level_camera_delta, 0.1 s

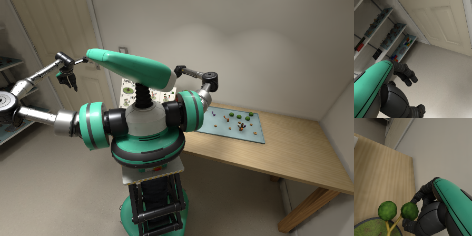R -43 693 1241, 0 100 0, -74 0 67, 18, tips 15 24 125, 15 70 125, 6 44 66, -10 42 59, -21 40 53. L -600 504 879, 0 100 0, 75 0 -66, 45, tips 15 -16 124, 24 -76 125, 6 -77 125, -10 -40 66, -21 -39 59. Base. Camera 835, 2 63 77, 100 -3 0

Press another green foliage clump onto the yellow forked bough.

R501505500499500499484t501515496i502486497m500500498r500501498l500501499 L500500500500500500501t500500500i500500500r500500500l500500500
